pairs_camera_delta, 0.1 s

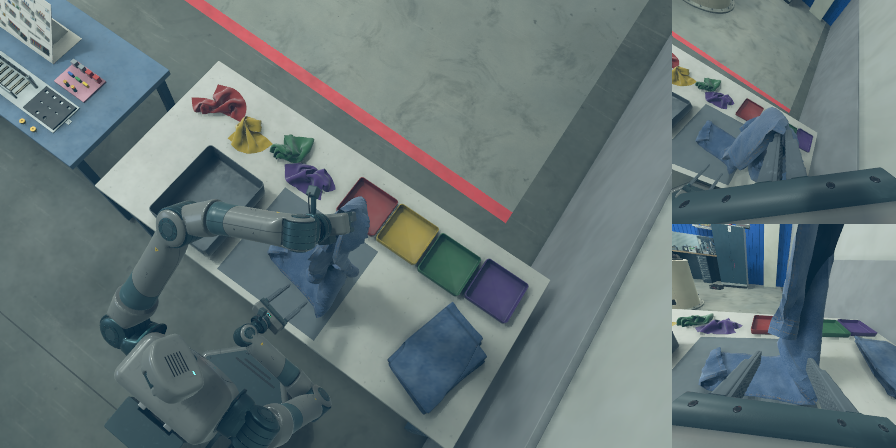R -153 270 1955, 62 -45 64, 70 69 -19, 82. L 35 -18 1337, 44 -14 89, 89 -8 -45, 6. Base. Camera 2976, 5 -34 -94

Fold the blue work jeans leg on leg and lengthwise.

R: position x=-6 y=-48 z=-12 rotation rx=+4.6 ry=+8.1 rz=+2.1 grip=-8 | L: position x=-1 y=-1 z=-2 rotation rx=+0.3 ry=+0.2 rz=+0.0 grip=-2 | base forward=+0 left=+0 turn_left=+0.0
